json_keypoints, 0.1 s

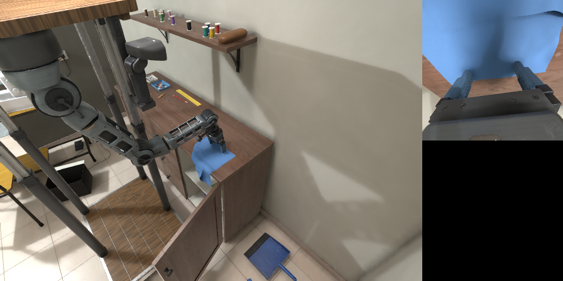R 360 567 816, 0 20 -98, -100 0 0, 94. Camera 1036 9 1650, -59 45 -67, 64 76 -5
{"arm": {"points": [359.7, 543.3, 933.3, 416.8, 567.3, 815.8, 303.1, 567.5, 815.6]}}

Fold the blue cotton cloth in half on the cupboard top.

{"arm": {"points": [358.9, 537.6, 930.4, 416.6, 562.5, 813.4, 302.9, 561.7, 812.4]}}
